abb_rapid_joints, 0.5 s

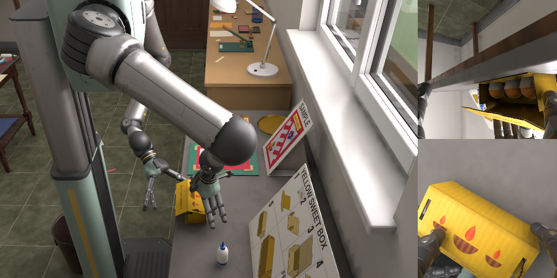R joints 66 29 -127 105 -32 -17 -147, 289 -70 61, -14 29 -95, 49 -81 -32, 101, tips 0 -60 146, 23 102 129, 0 59 147, -23 102 129. L joints 14 31 -122 88 54 -11 -68, 183 -10 27, 52 -66 -54, 83 54 13, 126, tips 0 76 145, 23 -103 129, 0 -74 147, -23 -103 129. Torso joints 880. Base. Camera 294 -985 963, 2 81 -58, 100 -3 -1
T_ROB_R: MoveAbsJ [65.9,29.4,-126.6,104.6,-32.3,-17.3,-147.3], vmax, fine, tool0;
T_ROB_R: g_MoveTo 100.5;
T_ROB_R: Set_thumb [0.0,-59.6,145.5];
T_ROB_R: Set_index [23.0,102.3,129.4];
T_ROB_R: Set_middle [0.0,58.6,146.6];
T_ROB_R: Set_ring [-23.0,102.3,129.0];
T_ROB_L: MoveAbsJ [13.7,30.8,-121.7,88.2,54.2,-11.3,-68.1], vmax, fine, tool0;
T_ROB_L: g_MoveTo 126.1;
T_ROB_L: Set_thumb [0.0,76.2,144.9];
T_ROB_L: Set_index [23.0,-102.6,128.9];
T_ROB_L: Set_middle [0.0,-74.0,146.9];
T_ROB_L: Set_ring [-23.0,-102.7,129.1];
Set_torso [880.3];
Set_base [0.0,0.0,0.0];

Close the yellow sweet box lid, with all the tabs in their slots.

T_ROB_R: MoveAbsJ [65.7,28.4,-126.7,104.6,-33.0,-19.1,-146.5], vmax, fine, tool0;
T_ROB_R: g_MoveTo 101.5;
T_ROB_R: Set_thumb [0.0,-60.7,144.8];
T_ROB_R: Set_index [23.0,102.6,129.2];
T_ROB_R: Set_middle [0.0,58.0,146.2];
T_ROB_R: Set_ring [-23.0,102.1,129.7];
T_ROB_L: g_MoveTo 125.8;
T_ROB_L: Set_thumb [0.0,76.0,145.0];
T_ROB_L: Set_index [23.0,-103.4,129.2];
T_ROB_L: Set_middle [0.0,-73.9,147.0];
T_ROB_L: Set_ring [-23.0,-102.9,128.9];
Set_base [-0.2,0.1,0.0];
